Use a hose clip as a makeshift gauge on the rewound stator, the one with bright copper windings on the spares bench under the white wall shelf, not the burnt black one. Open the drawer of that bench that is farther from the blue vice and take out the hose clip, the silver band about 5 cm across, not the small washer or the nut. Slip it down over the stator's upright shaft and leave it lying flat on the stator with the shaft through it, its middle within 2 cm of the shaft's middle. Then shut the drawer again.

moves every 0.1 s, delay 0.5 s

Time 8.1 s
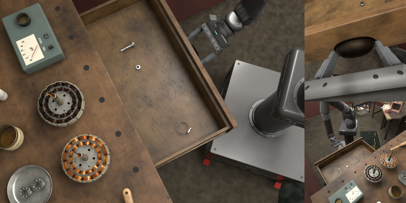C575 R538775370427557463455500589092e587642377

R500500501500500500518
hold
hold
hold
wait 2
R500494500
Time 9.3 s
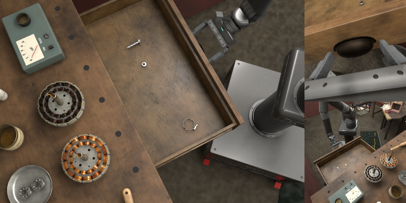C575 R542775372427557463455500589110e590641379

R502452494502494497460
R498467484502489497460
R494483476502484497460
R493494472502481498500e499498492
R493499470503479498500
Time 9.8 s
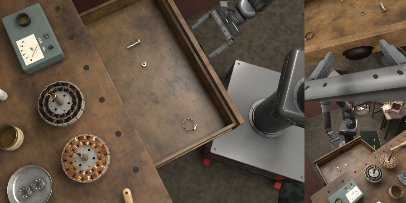C575 R543757373429560464455500589110e600627366

R493500470503479498460
R492501470502480497500
R492502471502480497500
R493505470501480498500
R493507470501480499500
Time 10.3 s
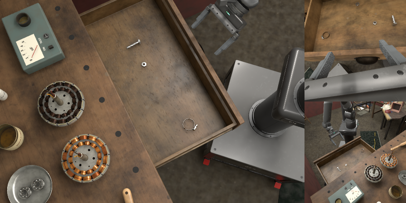C575 R542743364440565453438499578104e607618352

R493510470500480499500
R493512470499479499500
R493516470498479499500
R493519470497480500500e471518508
R492520470497480501500e470520508
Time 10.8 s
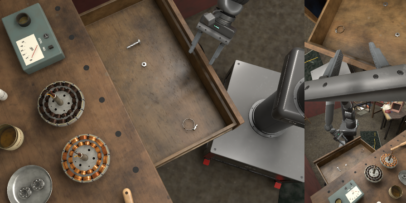C575 R538744349463569438414500551064e602619349

R493520471497480500500
R493520470497480500500
R493520470497480500500
R493520471497481500500
R493520473497481500500
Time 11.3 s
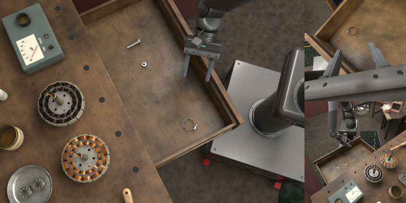C575 R535751334488568428402501518064e589626351

R494517476497483500500
R495513482498487500500
R497507489499493501500
R499503496499497501500
hold
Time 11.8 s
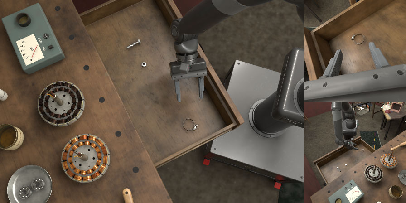C575 R531761319514564424401501483064e573637351

R500500500
hold
R500501499
R502507495500496499500
R505514489499493499500
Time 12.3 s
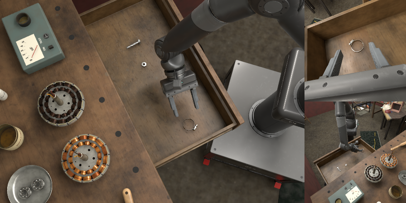C575 R529767312528562426407500464064e564644348

R506519485498491499500
R507520485498491499500
R506519486
R505517489499497500500
R505515491e493510503
R505513492
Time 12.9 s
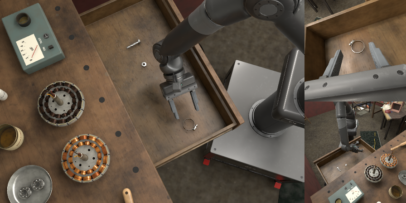C575 R530770309532561427408500460064e561647347

R503507495
hold
R500500500
R500500500500500500460
R500500500500500500460
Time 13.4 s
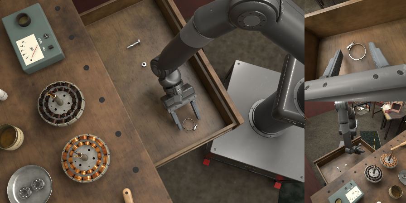C575 R533779303539559429412500452064e555655346

R500500500500500500460
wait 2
R500499500500500500460
R500499500500500500460
R500500500500500500460
R500500500
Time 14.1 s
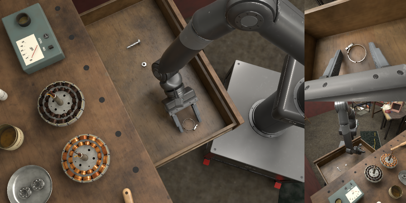C575 R533781302539559429412500452064e554656346

hold
hold
hold
hold
R501489502500503500500
R501476504500506500500
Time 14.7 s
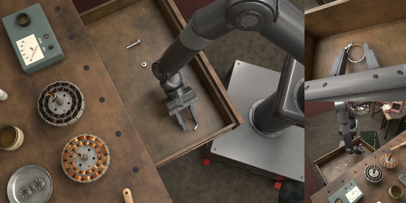C575 R533781302539559429412500452040e554656347

R499462505500511500500
R495454504500515500500
R488453500500518500500
R482456495500519500500
R478459492499519499500
R477460492499519500500
R475460492500520500500e529475492
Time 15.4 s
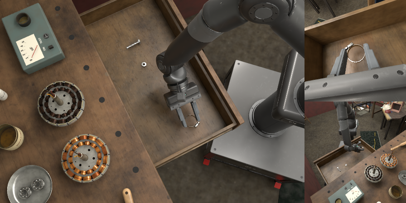C575 R533770303531559425408500461040e560649347

R473460491500520500500
R470460489500520500500
R466460487500520500500
R461459485500520500500
R459460484500519501500
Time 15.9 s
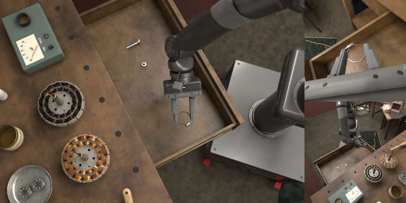C575 R524749301505559419400500493040e575632344

R458461484500519501500
R458462484500519501500
R457462484500518500500
R457462484500518500500
R457462484500518500500
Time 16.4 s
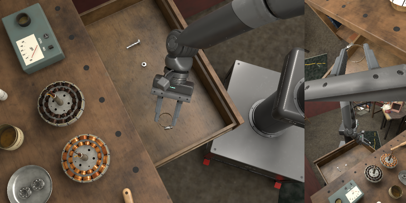C575 R507728294478559423404501528040e588622336

R458462485500519501500
R456464485500519501500
R455467483500520501500
R454474482500520500500
R457479483500518501500
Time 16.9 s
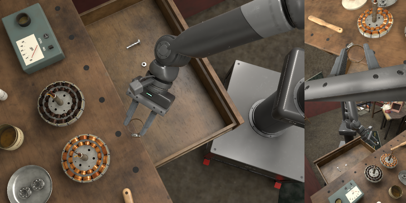C575 R485709286455559433417501556040e594618328

R465486487501515501500
R475490490501511501500
R487495495
R495499499500502500500
hold
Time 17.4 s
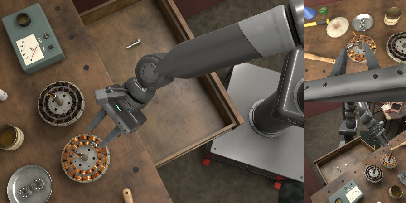C575 R463693278436559451440501580040e593618320

hold
hold
hold
R495506492
R490513485
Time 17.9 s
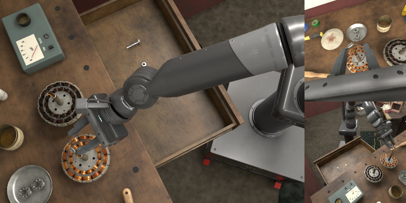C575 R454690275430559460451500587040e589620313

R490525484e481511500
R493533489e480511507
R496541496e479512516
R499546498e477514523
R501547502e474518535
R501546501e471524547
R501537501e473526549
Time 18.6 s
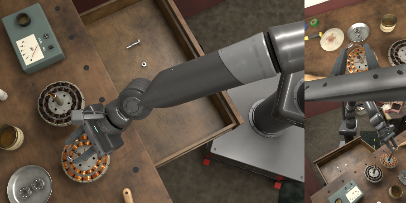C575 R451696270430559460451500587040e585623311

R501527500e478525542
R500513500e488515525
Re495507510
hold
hold
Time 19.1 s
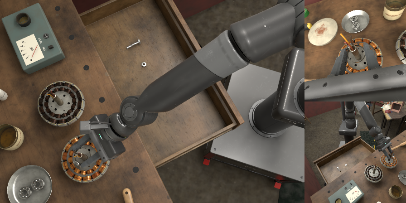C575 R451719270430559460451500587040e572631325

hold
R500502500
R500504501e497505507
R500506501e495507509
R500506501e495507509
R500506500e495507508
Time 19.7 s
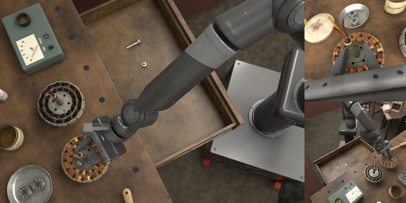C575 R451724270429559460451500587040e567638337

R500500500
hold
hold
hold
hold
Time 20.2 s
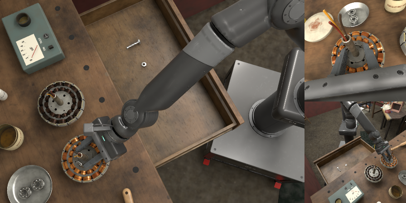C575 R451726270429558460451500587040e565640339

hold
R500500500500500500514
R500500500500500500507
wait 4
R501497500
R502489501
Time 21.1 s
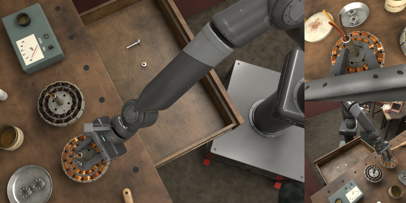C575 R451726270429559460451500587040e565640339

R507479504
R518472511
R524473514
R517483511
hold
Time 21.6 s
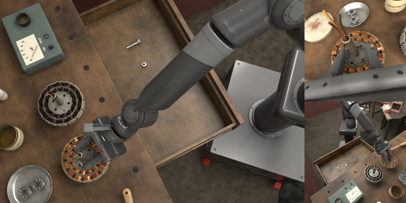C575 R451726270429559460451500587047e566640339

Re503496489
Re503495485
Re505493479
Re507491471
Re509489462
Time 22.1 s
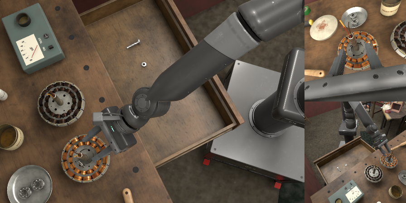C575 R458715274429558460451500587047e577629336

Re511487453
Re511488455
R501496505500501501540e510492470
R516495515500500500540e519488486
R532491527500500500540
R539497538500501500540
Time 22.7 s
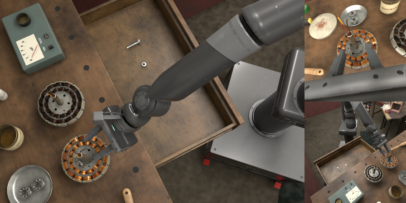C575 R459716274430560460450500587047e578628333

R538508541500501499540
R537514543500500499540
R537514544500500500540
R537514543500500500534
R536515542500501500500
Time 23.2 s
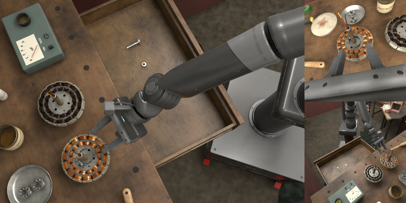C575 R466712281429558460451500587054e587621320

R536515543
R536515543e514496514
R536515543e512497515
R536514543e511498513
R536514541e509498511
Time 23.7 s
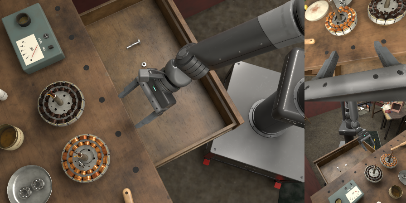C575 R485719303429558461451500587087e599616324

R536515543500501499500
R536515542
R536515542
R536515543501501499500
R535515543
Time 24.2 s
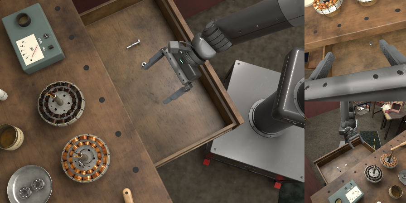C575 R503726324429558461452500588110e606614329

R536515542501500498500
R535515543
R535515543500501499500e498506524
R534517542500501499500e496508527
R531526537e488514532
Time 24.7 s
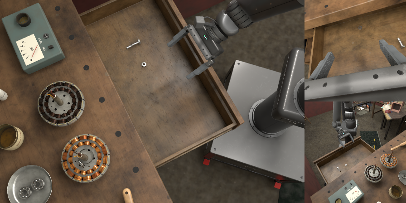C575 R522734346428559463454500589110e608614336

R525536530e478521538
R514547519500501500500
R504552508500501501500
R498551500499500502500
R496544498
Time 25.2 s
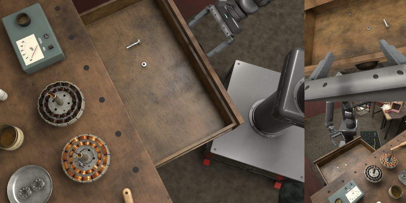C575 R540742367429561464454500589110e606617347

R495534497500500502500
R493523496
R495512498500500501500
hold
hold
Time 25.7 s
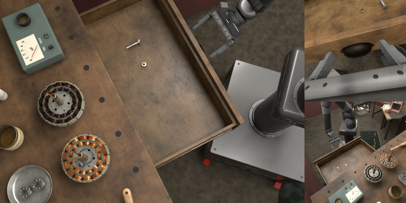C575 R544765373428559463454500589110e591632367

hold
hold
R497500498
R492500496
R485500492e497500497
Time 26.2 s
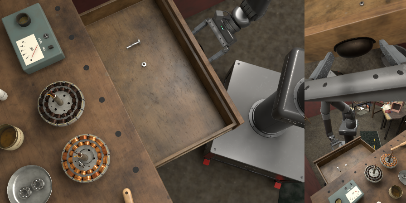C575 R542774372427558463454499589110e584641374

R478500489499500500500
R466500482499500501500
R456500477
R449500472499499502500
R446500471
R446500471499499503500
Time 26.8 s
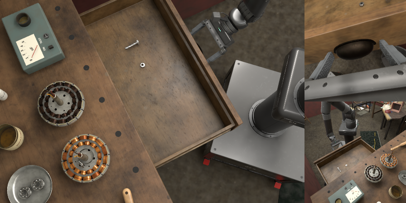C575 R538774370427558463455500589110e583641373

R445500470498499504500
R445500471498499505500
R445499470498500505500e480514489
R445499470497500506500
R446499471496499507500
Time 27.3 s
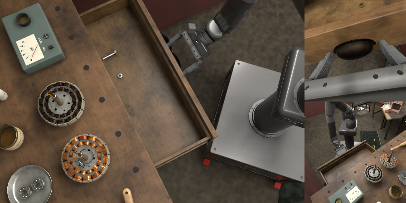C575 R516774359426556463455500589110e575643366

R445500471496499507500
R446500472497500507500
R449500473498500505500
R454500476499500504500
R464500480499500503500
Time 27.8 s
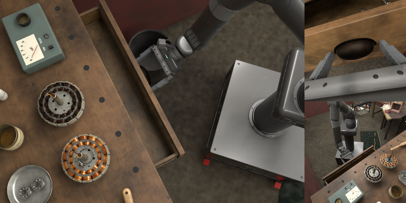C575 R489774345422548460455500589110e565649359

R473500485
R481500491
R486499493
R498498499
R511497506
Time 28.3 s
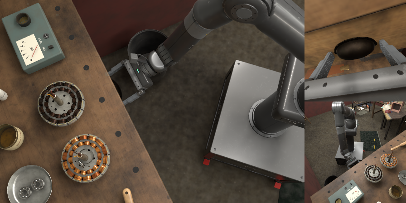C575 R464774332418539458455500589110e555659353

R523495513e511490512
R530494516e513487514
R532493517
R530494515
R523495512
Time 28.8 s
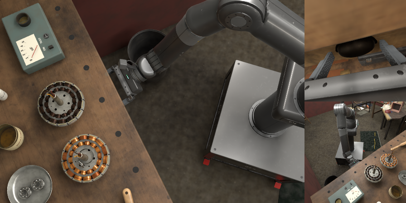C575 R457774329417538458455500589110e551662350

R517497508
R509498504
hold
hold
hold
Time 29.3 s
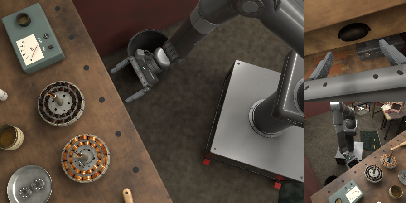C575 R472771336417538459455500589110e557656355

hold
hold
hold
hold
hold
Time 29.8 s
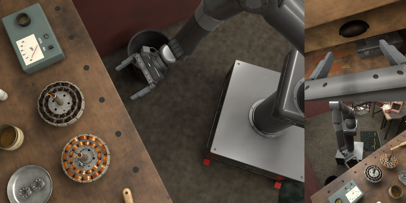C575 R475770338417538458455500589110e559654356

hold
hold
hold
hold
hold
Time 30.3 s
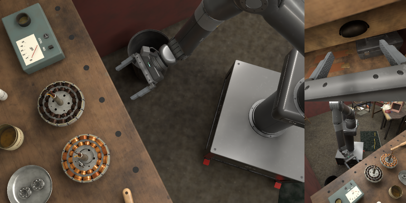C575 R475770338417538458455500589110e559654356

done
